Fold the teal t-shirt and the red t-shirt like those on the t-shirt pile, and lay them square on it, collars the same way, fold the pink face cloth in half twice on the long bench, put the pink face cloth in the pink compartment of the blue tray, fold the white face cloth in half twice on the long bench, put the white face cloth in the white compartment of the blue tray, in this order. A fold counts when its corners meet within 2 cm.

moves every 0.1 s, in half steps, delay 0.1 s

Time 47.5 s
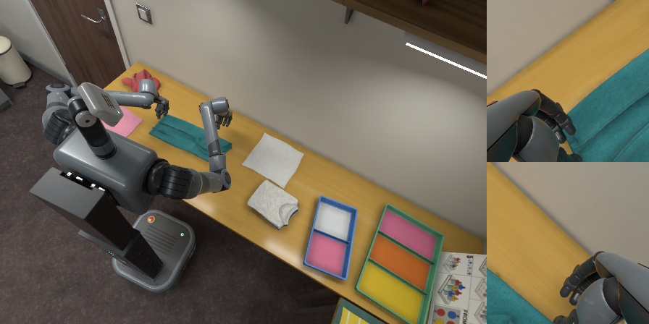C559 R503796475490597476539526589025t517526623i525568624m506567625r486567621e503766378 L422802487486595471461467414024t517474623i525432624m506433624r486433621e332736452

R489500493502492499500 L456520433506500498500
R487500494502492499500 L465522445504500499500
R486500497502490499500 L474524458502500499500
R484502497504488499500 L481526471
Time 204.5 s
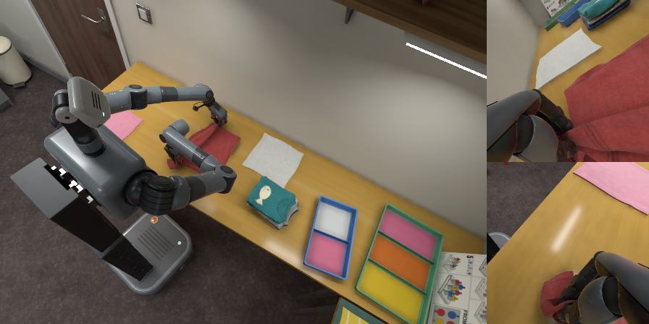C559 R450812427531587461424547546000t515540624i524551625m506550626r487548621e507740367 L500814491501600501406501533000t516455621i525441624m506442624r487446621e411731454

hold
R492500503499500498500 L493500505
R484500508499500496500 L486500507497500499500e485496512
R470498517495500493500 L471500515497500497500e470498522
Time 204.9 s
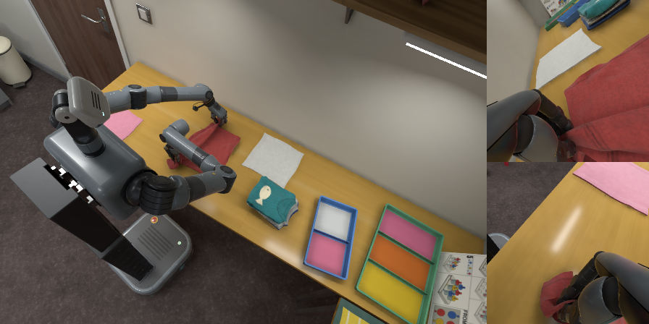C559 R449812427531587461425547546000t515540624i524551625m506550626r487548621e506740368 L499814491501600501406501533000t516455621i525441624m506442624r487446621e410731455

R462496525495500491500 L461498523498500494500
R455496527495500491500 L452500526498500494500
R453496528494500489500 L450498527497500492500
R454496525494500489500 L454498525497500492500
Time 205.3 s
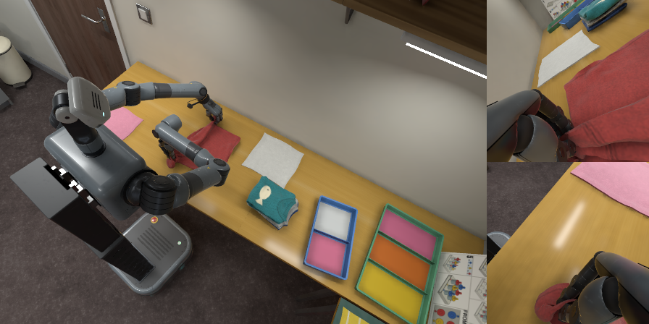C559 R442812432536583458427553544000t515540624i524551625m506551626r487548621e499741376 L492814495504600499406504533000t516455621i525441624m506442624r487446621e401732460

R457496522497500491500 L458498524497500492500
R462500518497500492500 L465500519498502494500
R465502519498500494500 L468502516498502494500
R465504519498500494500 L468508516497504492500
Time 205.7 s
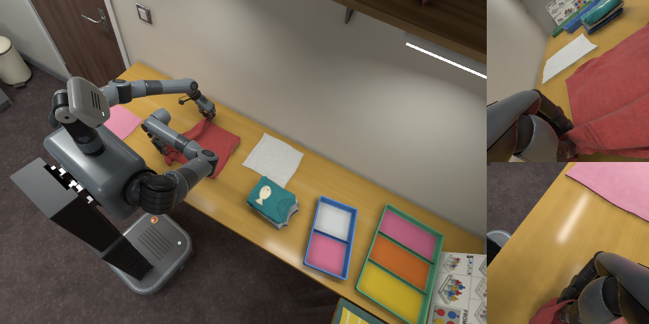C559 R432811437541579455431560541000t515540624i524551625m506551626r487548621e488740384 L483814500510599498406510534000t516455621i525441624m506442624r487446621e392733462

R463506520495500493500e450480533 L466508519497506492500
R463508522495500493500e449470536 L465508519495506493500
R465508521498500494500e448470534 L465506519495506493500
R468510518499500496500e453474528 L468508518497506492500
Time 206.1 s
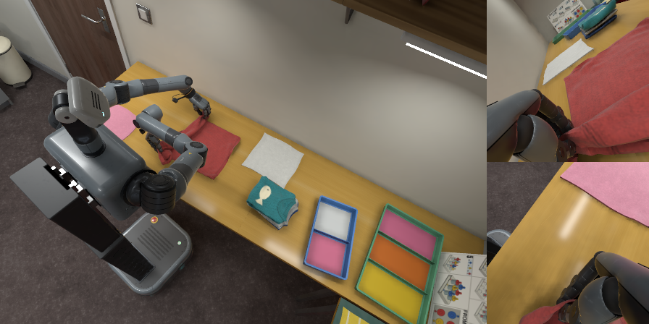C559 R425812441545575452434564539000t515540624i524551625m506551626r487548621e477736391 L476815504515599495408516536000t516455621i525441624m506442624r487446621e390735462

R474508516499500496500e456484518 L475506513498506494500
R481506511 L482506509499504496500
R488502507 L489504506499504498500
R494502502 Lt505472485
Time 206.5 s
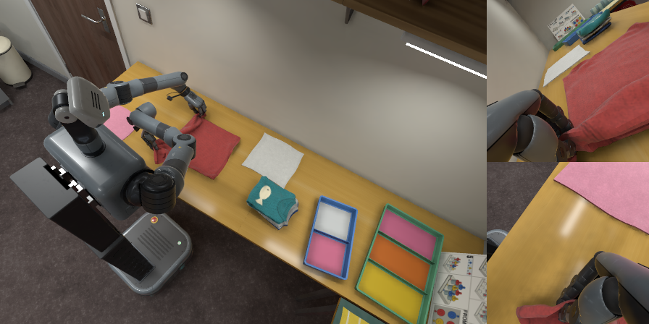C559 R419814444547573451436567538000t515540624i524551625m506551626r487548621e467733396 L470817507520598493411521540000t516455621i525441624m506442624r487446621e392735462

R498500501
hold
Lt505472484i498522491m500510496r500501500
hold
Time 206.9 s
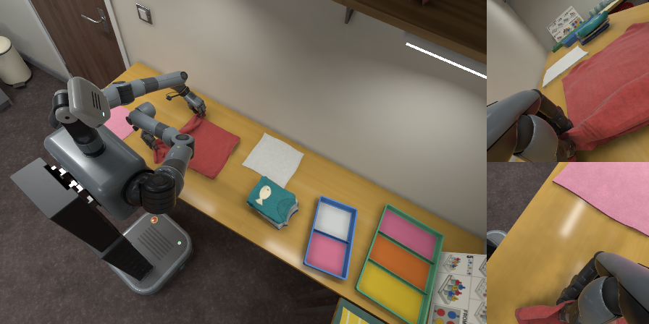C559 R419814445547574451436567539000t515540624i524551625m506551626r487548621e466733396 L470817507520598492411521541000t516455621i525440625m506442624r487446621e394734461

R500500500501500502500t506529486i499483492m500492494r500503500 Lt504480490i499517493m500508497r500499500
R498502501505500507500t503515495i499493497m500497497r500504500 L500500500t502497499i499507498m500502499r500495500
R496502501506500511500t502497500i501508501m500507499r499508500 L498500501t501515502i500495499m500494500r499492500
R494502502509500512500t502500500i500502499m500502499r500504500 L498500501t500511503i500499500m500499501r500495500
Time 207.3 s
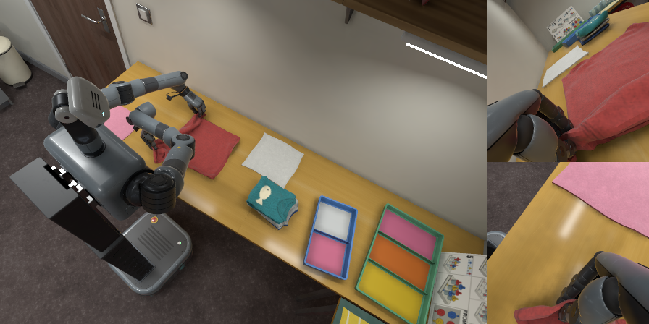C559 R418814445546575452435565539000t515540624i524552625m506552626r487550621e467733395 L470817507520598492411521541000t516456621i525441625m506442624r487445621e394734461

R495500504509500514500t502494500i501507499m500506499r499508500e526500495 L496500501t500516502i501493500m500493501r499492500
R495500504507500514500t501497500i500503499m500502499r500503500 L496500501t500506501i500497500m500498500r500496500
R493498505507500514500t501492500i501508500m500506500r499507500 L497500503t500508500i501493500m500493500r499492500
R492496503507500514500t500497500i500502500m500502500r500503500e524500495 L495496504t500501500i500499500m500499500r500498500
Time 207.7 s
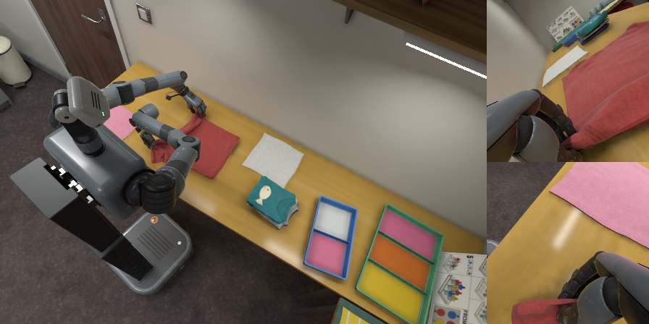C559 R417815446538582457429556543005t517536624i524558624m506558624r486558621e472734394 L469817508520598492411521541019t517471624i525436624m506436625r486436621e395734461

R492488503509502512500t500493500i501506500m500507500r499507500e527492499 L493488505t500505500i501495500m500494500r499494500
R491480503509504512500t500490500i501510500m500511500r499510500e530486500 L491480503t500508500i501492500m500492500r499492500
R489470504509506514500t500488500i501511500m500512500r499510500e532478501 L491466503m500492500
R489460506507510514500r499508500e535478498 L487456505
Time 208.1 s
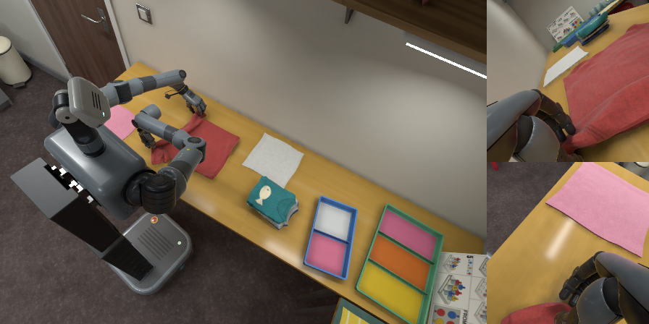C559 R415813447529588462424546547020t517529624i525565624m506565624r486565621e478733393 L468815509520598492411521541030t517476624i526430624m506430625r485429621e390734462

R491450503507512512500 L489448504
R494444502505514509500 L490448502e455478517
R504444501506518504500 L489446504500498500500
R515446499505520502500 L486446507501498504500i500501500
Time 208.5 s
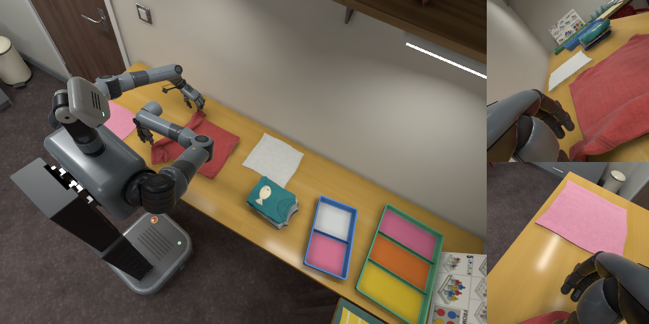C559 R412803448519592465425536556036t517520624i526572624m506573624r485573621e485728393 L465805509519598492411521541040t517481624i526425625m506425625r485425621e379731466

R530446493504524499500 L482448504501496508500
R543442490503528497500t500501500 L484448504504494511500t500499500m500501500r500501500
R553440487504530494500 L485446506506492515500
R558440485505532492500m500499500r500499500 L486442507507490519500r500502500
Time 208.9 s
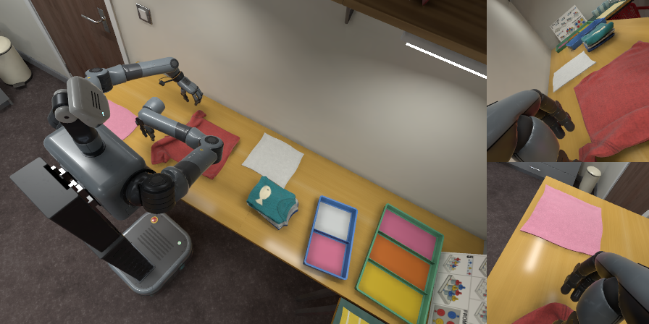C559 R418791447513593466437534569036t517520624i526573624m506573624r485573621e495724389 L462793511514599495409515538039t517481624i526426625m506425625r485425621e371725469

R562444484505532492500 L484444508508488521500t500495499i500502500m500502499
R564448483504532492500 L482448509508488521500t500498500m500502500e486450514
R563454485503530490500 L484454510506490521500t500496500m500502500e495454510
R557460488503528490500i500501500 L489458510506490521500t500501500r500501500e502468506
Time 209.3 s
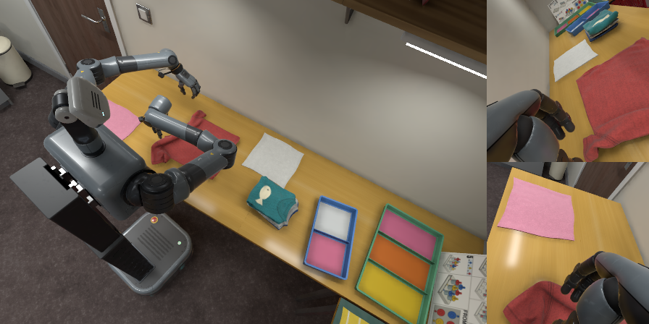C559 R431778444509594467457533584035t517521624i526573624m506572624r485572621e507719382 L458782513500600501405500531034t517478623i526427624m506427624r485427621e366716471

R545470490502520493500i500499500 L493470509504492516500t500501500e506478504
R531480491500514494500 L494478507503496509500e503484503
R515490494i500499500 L495490504502498506500
hold
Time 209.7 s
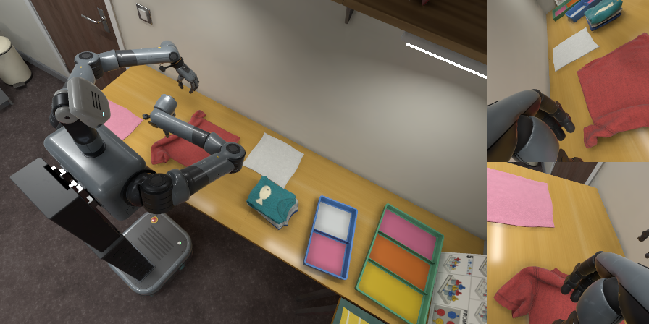C559 R441772441509594468473534590034t517521624i526572624m506572624r485572621e513715376 L455775515488599504404488525034t517478624i526428624m506428625r485428621e366710473

hold
hold
R510506503i500501500 L497506491500502500500r500501500
R524514506503500501500t500498500i500502500m500502500r500502500 L489512483501506502500t500498500i500502500m500502500r500502500
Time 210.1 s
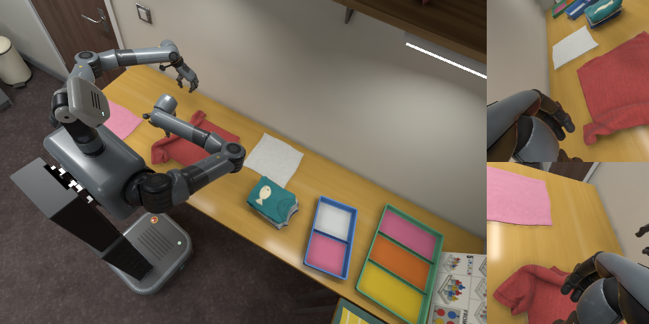C559 R441771441510594467474534590034t517521624i526572624m506572624r485572621e513714376 L455775515487599504404487525034t517478624i526428624m506428625r485428621e366710473

R545524511507500502500 L481520473501512502500t500496500m500501500r500502500
R562532518510500503500t500497500i500503500m500503500r500503500 L475530462501518502500t501488498i500506499m500503499r500504500
R575544519510500503500 L469540450501522504500t500497500i500503500m500503500
R582552521511500502500t500497500i500503500m500502500r500502500 L462544444501522504500t501493498i500504499m500503499r500504500
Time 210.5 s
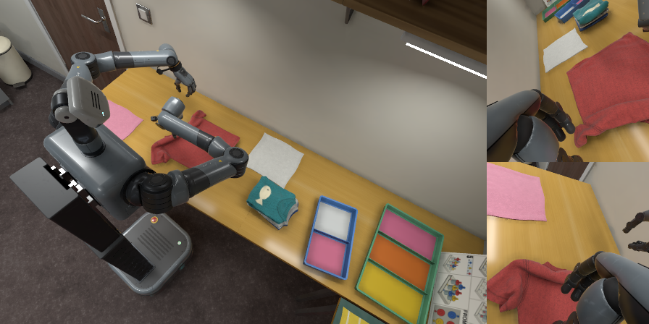C559 R450776444509595471474530592038t517519624i526574624m506574624r485574621e517716371 L451779510487599506407485532027t517474623i526431624m506430624r485430621e362711472

R580554522514500503500m500502500r500502500e520514456 L458546439501522504500t500502501i500500501m500501501r500502500
R577554523514500503500t500498500i500502500m500502500r500502500 L456546437501522504500t500499501i500503501m500504501r500504500
R577556523512500504500t500497500i500502500m500503500r500503500 L456546439499522504500t499500501e467500491
R577556523514500503500i500502500 L458546443499520504500t500494499i500504499m500503499r500503500e471498491
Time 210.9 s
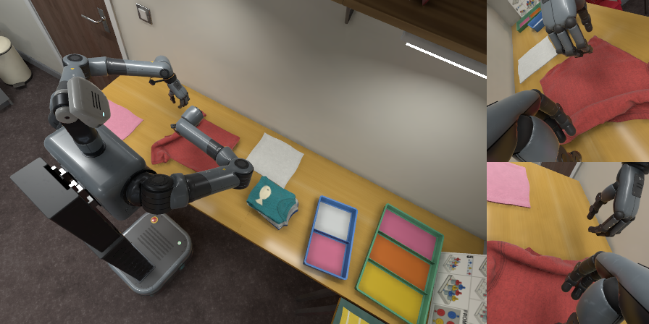C559 R467787449506598480473521594044t517517624i526577624m506577625r485577621e521720362 L442789497485598510414482547021t517471623i525433625m506433625r486434621e353713470

R569558519514500503500i500502500m500502500r500502500 L461546446501516502500t501482495i499510497m500506498
R556560514512502504500t500498500r500502500 L466546448501514502500t500499500i500502500m500502500
R541556513511502502500t500499500m500501500 L472544453t500498499i500503499m500502499
R528550513511500502500 L479542459500504500500t499509503i500497502m500499501
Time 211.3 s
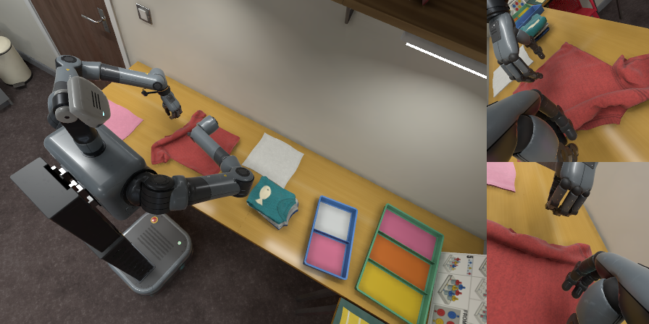C559 R481800454503599489473512595049t517514624i526579624m506579625r484580621e521725357 L434799485484598512421480558003t517460621i525441623m506439624r486437621e347713468

R519546512511500502500 L486540467500502500500i500498501
R516546509510500503500 L492540473
R514542508508500504500 L498540477
R511538507507500502500 L506538483
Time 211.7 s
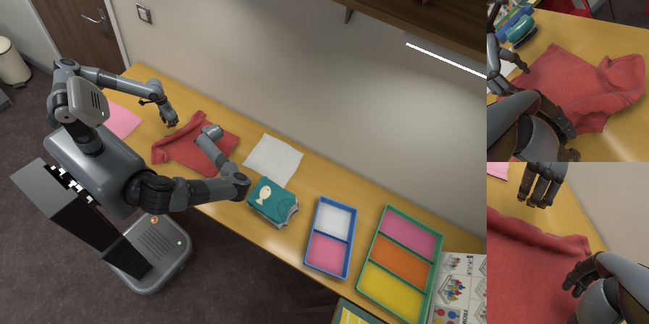C559 R486811457501600496472504596049t517514624i527579624m506580625r484580621e519731355 L431808478484598513422480559014t516468624i525438625m506438625r486437621e345716466

R508534504506500500500 L513538489
R505530502 L516536490
R505522502 L514530493
R501516502 L512522493
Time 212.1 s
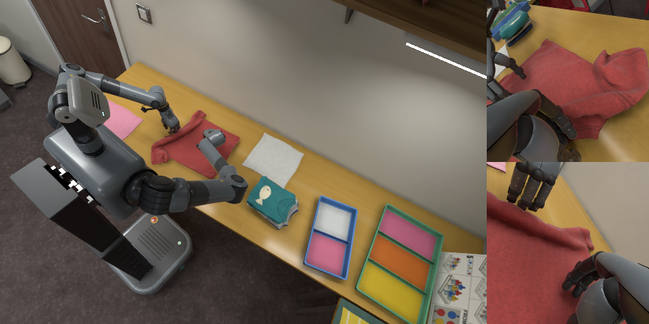C559 R488818458501600500472500596049t517514624i527579624m506580625r484580621e517735355 L433816475484598513422480559014t516469624i525438625m506438625r486437621e348722466

R498510501 L507516495
L501512497
R499502498 L499508498
Ri500501500 L500506500
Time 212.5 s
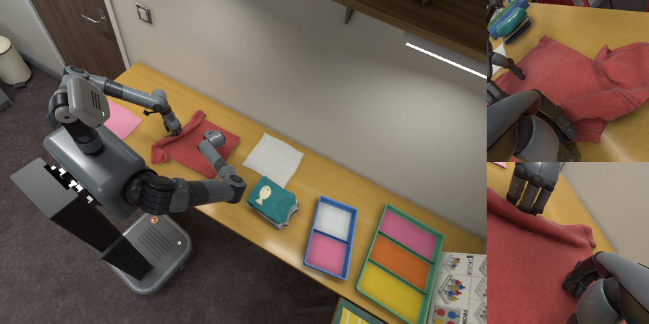C559 R488820458501600500472500596050t517514624i527579624m506580624r484580621e516736356 L435820474484598513422480559014t516469624i525438625m506438625r486437621e350725465

L499502503
R502502499 L496500501
L493500505
Ri500501501 L490502508500498500500
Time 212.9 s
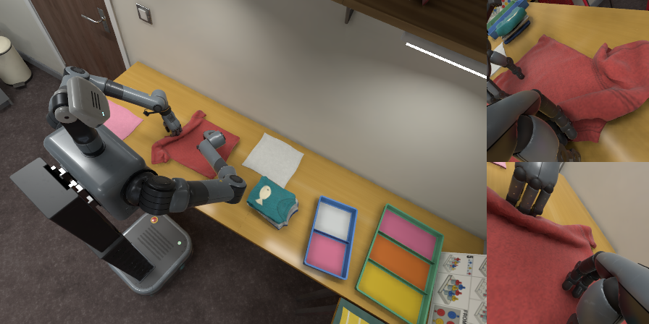C559 R488820458501600500472500596050t517514624i527580624m506580624r484580621e516736355 L434820474484598513422480559014t516469624i525438625m506438625r486437621e350725465

L485502512500496500500
L482502515500496500500
L479502518500496500500
L477500523500494500500i500499500e490486502
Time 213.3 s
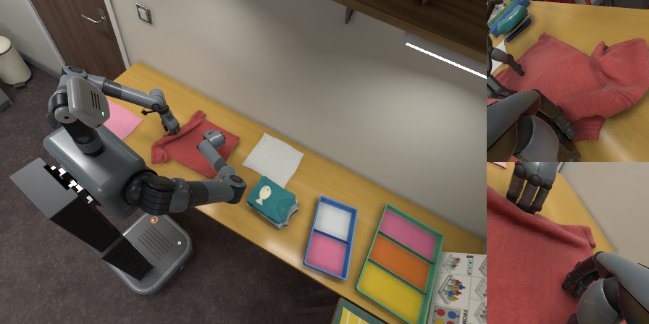C559 R488820458501600500472500596050t517514624i527580625m506580624r484580621e516736355 L431820476484598513421480558014t516469624i525438625m506438625r486437621e348724465

L475500524500494500500
Rt500499500 L475500524500494500500
Ri500501499 L476500522
L478500521501496502500
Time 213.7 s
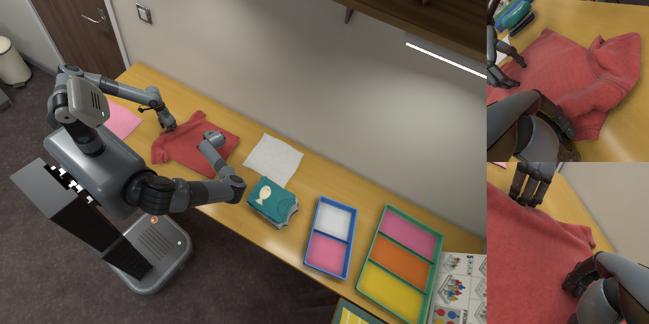C559 R488820458500600500472500596050t517514624i527580625m506580624r484580621e516736355 L426820481484598512418480554014t516469624i525438625m506438625r486437621e345721465

L479500518501494502500
L482500515
Rm500501501 L487502511500498500500
L493502509
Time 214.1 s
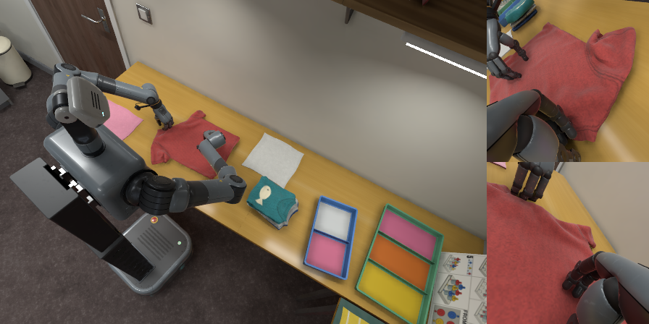C559 R488820458501600500472500596050t517513624i527580624m506580624r484580621e516736355 L422820485483598512417479552015t516469624i525438625m506438625r486437621e343720464

hold
Ri500500501
hold
Ri500499500m500501500 Li500501500
L500500500
L501490504
